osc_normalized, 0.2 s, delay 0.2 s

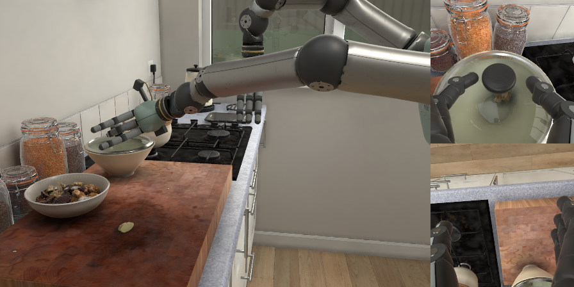R 574 -73 1136, 0 0 -100, 0 100 0, 126, tips 0 -75 145, 23 74 147, 0 74 147, -23 74 147. L 912 17 1093, 87 -22 -44, -25 -97 0, 60, tips 0 40 144, 23 -101 130, 0 -38 147, -23 -102 130. Camera 493 1002 1371, 16 -94 -29, -99 -16 0

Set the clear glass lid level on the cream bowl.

[0.000, 0.000, 0.000, 0.000, 0.000, 0.000, -1.00, 0.000, 0.000, 0.000, 0.000, 0.000, 0.000, 0.000, 0.000, 0.000, 0.000, 0.000, 0.000, -0.011, 0.002, 0.108, 0.000, 0.000, 0.000, 0.05, 0.000, 0.000, 0.000, 0.000, -0.004, -0.007, 0.000, 0.000, 0.000, 0.000, 0.000, 0.000]
